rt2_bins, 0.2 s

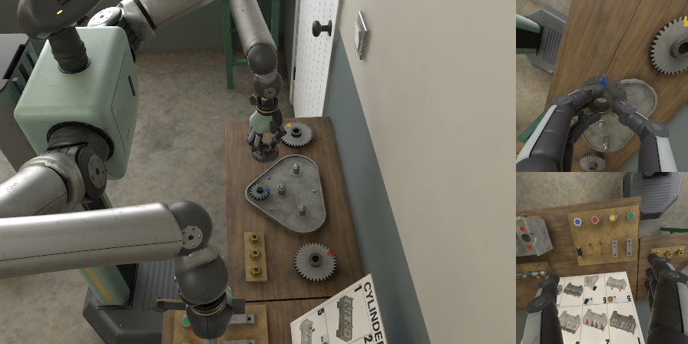R 354 -502 283, 0 0 -100, 0 100 0, 126, tips 0 -75 145, 23 74 147, 0 74 147, -23 74 147. L 468 101 115, -2 -2 -100, 93 38 -2, 32, tips 0 24 144, 23 -5 146, 0 -26 147, -23 -8 146. Base. Camera 432 -778 1093, 1 62 -78, 100 -2 -1

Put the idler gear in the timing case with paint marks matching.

0 128 128 128 128 128 128 0 128 128 128 128 128 128 128 128 128 128 128 128 133 119 129 127 129 157 221 128 128 128 128 128 128 128 128 128 128 128 128 128 128 128
